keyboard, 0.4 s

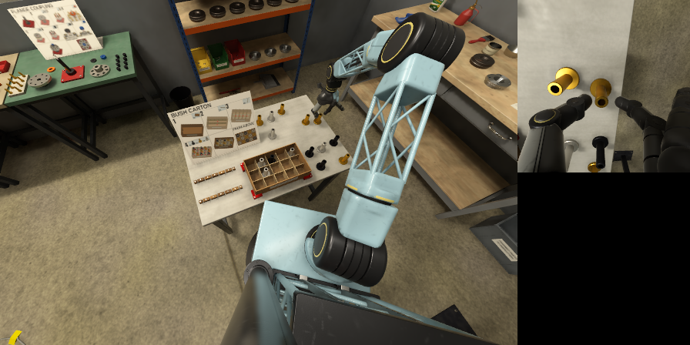R 390 813 788, 5 100 2, 93 -5 37, 40, tips 0 -33 176, 30 122 159, 0 30 178, -30 125 157. Base. Head 13 65. Camera 887, 0 90 43, 100 0 0

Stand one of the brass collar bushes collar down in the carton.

> a2 f3 x16 thumb 0 8 0 index 0 0 1 middle 0 -6 0
